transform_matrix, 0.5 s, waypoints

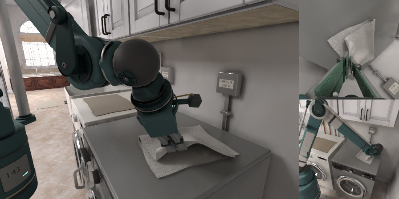R 841 -14 938, 20 54 -82, -20 84 50, 4. Camera 871 -458 1200, -23 94 -26, 97 24 -1
matrix: -0.958 -0.201 0.203 0.841 -0.064 0.842 0.536 -0.014 -0.279 0.501 -0.819 0.938; gripper: 0.004

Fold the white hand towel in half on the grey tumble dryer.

matrix: -0.933 -0.357 -0.045 0.838 -0.332 0.804 0.494 -0.029 -0.140 0.476 -0.868 0.908; gripper: 0.003
